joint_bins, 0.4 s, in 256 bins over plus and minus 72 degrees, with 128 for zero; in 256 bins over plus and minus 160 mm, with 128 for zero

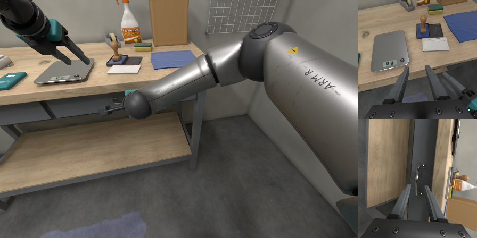R joints 100 12 -121 94 -153 53 23, 580 57 93, 83 22 -51, 52 -1 85, 36. L joints 93 42 -70 84 -113 77 33, 604 181 252, 66 -10 -75, -15 -99 0, 44. Torso joints 85. Camera 92 -19 415, 73 -17 -66, -23 -97 0

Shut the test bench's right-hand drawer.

done
